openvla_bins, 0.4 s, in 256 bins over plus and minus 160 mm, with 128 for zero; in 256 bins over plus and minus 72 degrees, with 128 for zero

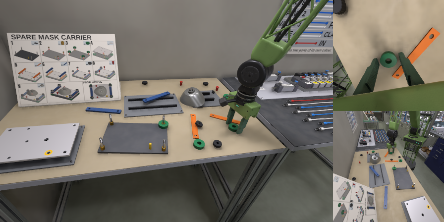R 272 67 688, -6 81 58, -39 -56 73, 52. Base. Camera 446, 6 -81 -58

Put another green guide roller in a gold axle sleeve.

128 128 128 128 128 128 25 128 128 128
